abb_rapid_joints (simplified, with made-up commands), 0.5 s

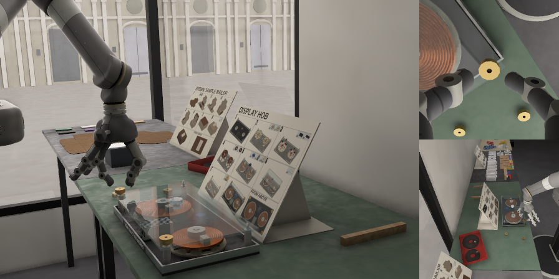R joints -59 53 -62 139 67 53 145, 403 12 952, 0 1 -100, -69 72 1, 36, tips 0 -30 175, 30 120 161, 0 29 178, -30 119 162. Torso joints 897. Base. Camera -5 -1200 1292, 49 85 -19, 86 -50 -4
MoveAbsJ [-58.6,52.9,-61.6,138.9,66.9,53.4,145.1], v10, fine, tool0;
g_MoveTo 35.6;
Set_thumb [0.0,-30.1,175.4];
Set_index [30.3,120.1,161.1];
Set_middle [0.0,28.8,178.5];
Set_ring [-30.3,118.5,162.5];
Set_torso [896.6];
Set_base [0.0,0.0,0.0];

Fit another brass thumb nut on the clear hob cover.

MoveAbsJ [-56.3,46.4,-57.7,131.0,53.2,49.0,116.9], v150, fine, tool0;
g_MoveTo 35.7;
Set_thumb [0.0,-30.5,175.3];
Set_index [30.3,125.7,156.5];
Set_middle [0.0,28.9,178.4];
Set_ring [-30.3,124.8,157.4];
